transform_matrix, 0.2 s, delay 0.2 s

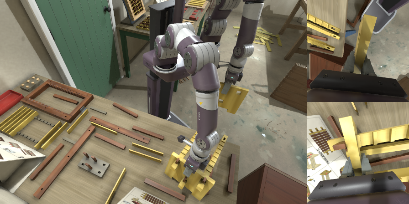R 478 -412 131, 4 -21 -98, -21 95 -21, 22. L 330 9 252, 5 -11 -99, -47 88 -12, 22. Base. Camera 549 -688 845, -50 43 -75, 64 77 2
right matrix: -0.977 -0.209 0.043 0.478 -0.213 0.955 -0.207 -0.412 0.002 -0.211 -0.977 0.131; gripper: 0.022
left matrix: -0.883 -0.466 0.055 0.330 -0.469 0.876 -0.111 0.009 0.004 -0.124 -0.992 0.252; gripper: 0.022
base: 0.000 0.000 0.000

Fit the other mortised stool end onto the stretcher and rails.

right matrix: -0.977 -0.208 0.047 0.478 -0.213 0.954 -0.209 -0.412 -0.001 -0.214 -0.977 0.138; gripper: 0.000
left matrix: -0.883 -0.466 0.056 0.327 -0.469 0.876 -0.111 0.001 0.003 -0.124 -0.992 0.248; gripper: 0.000
